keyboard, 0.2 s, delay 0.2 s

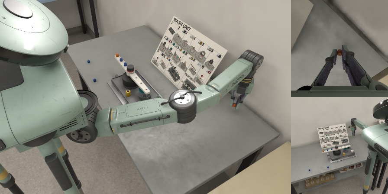R 424 776 766, 0 100 0, 93 0 -36, 14. Base. Camera 824, 0 69 72, 100 0 0

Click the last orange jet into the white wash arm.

> x5
